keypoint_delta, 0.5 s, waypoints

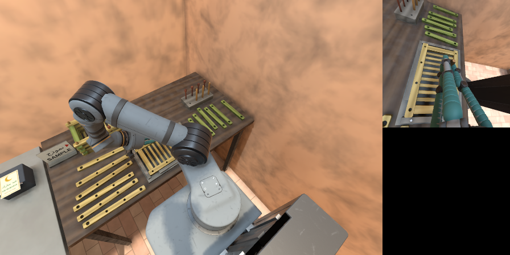R -136 723 484, 68 57 46, 69 -71 -15, 17. Base. Camera 861, 0 80 59, 100 0 0

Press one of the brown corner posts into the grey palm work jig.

R455513392514489492492510496 B500500500
